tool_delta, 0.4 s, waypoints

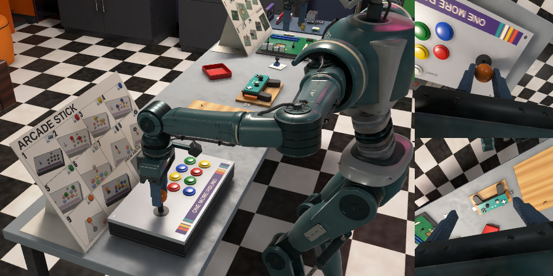R 309 482 1547, 0 100 0, -59 0 -81, 110. L -104 674 828, 0 100 0, -23 0 -97, 33. Base. Camera 1629, 1 53 85, 100 -1 0

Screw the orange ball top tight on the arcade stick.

R500500500 L500500500501500452515 B500500500
